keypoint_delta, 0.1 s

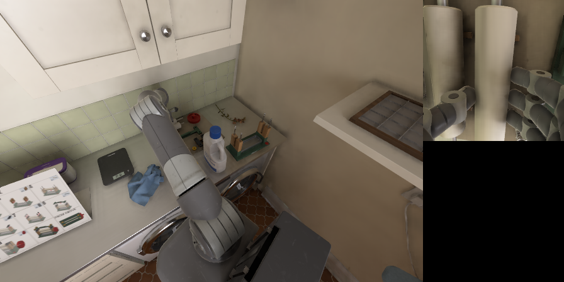R -304 803 794, -7 99 10, 57 12 -81, 37, tips 0 -33 175, 30 28 178, 0 27 178, -30 27 178. Base. Head -49 49. Camera 861, 0 76 65, 100 0 0

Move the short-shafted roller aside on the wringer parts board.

R499471500508502488491499512t500529489i500484495m500482495r500483495 B500500500 E501500
